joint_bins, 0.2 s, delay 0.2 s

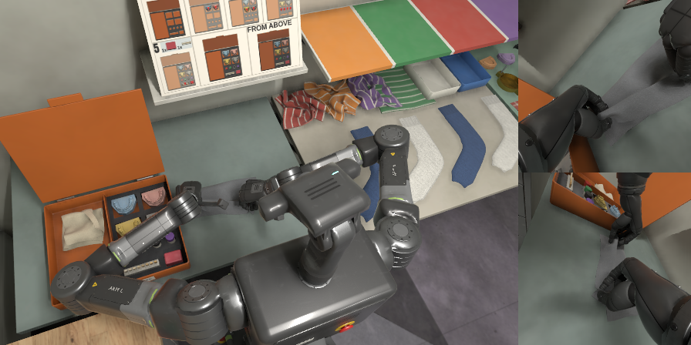R joints 82 37 -102 125 -135 49 -137, 353 -3 815, 1 2 -100, 50 87 3, 0, tips 15 39 123, 16 54 124, 6 45 63, -10 43 56, -22 42 51. L joints 57 54 -71 128 34 -72 58, 419 156 818, 0 0 -100, -96 28 0, 1, tips 16 -40 123, 21 -56 125, 4 -57 125, -13 -53 122, -28 -55 109. Torso joints 251. Base. Camera -114 215 1901, 46 -23 -86, -34 -94 7

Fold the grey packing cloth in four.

129 128 128 129 129 129 128 2 128 128 128 128 128 128 128 128 128 128 128 128 128 128 128 129 128 129 128 130 127 127 1 128 128 128 128 128 128 128 128 128 128 128 128 128 128 128 128 128 128 128
